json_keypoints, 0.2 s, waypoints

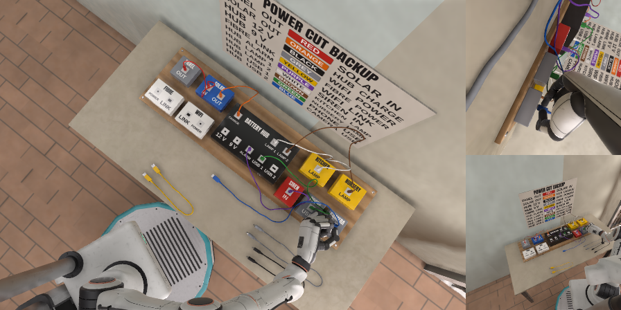R 813 -208 67, 93 -25 -28, 26 97 1, 0, tips 23 52 157, 26 79 157, 9 64 89, -14 61 79, -31 59 72. Base. Camera 529 49 1277, 7 13 -99, 86 -51 0
{"arm": {"points": [701.3, -179.0, 100.2, 810.2, -218.1, 66.8, 815.4, -198.8, 67.0], "thumb": [22.8, 51.5, 156.5], "index": [25.8, 79.3, 157.3], "middle": [9.0, 63.9, 89.2], "ring": [-14.4, 61.4, 79.2], "little": [-31.1, 59.3, 72.0]}, "base": [0.0, 0.0, 0.000]}

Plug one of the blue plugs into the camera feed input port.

{"arm": {"points": [701.3, -178.5, 97.3, 809.7, -218.0, 62.7, 815.0, -198.1, 62.7], "thumb": [26.3, 70.6, 146.1], "index": [29.6, 61.9, 147.4], "middle": [9.1, 63.6, 88.7], "ring": [-14.6, 61.8, 78.6], "little": [-30.4, 59.3, 72.1]}}
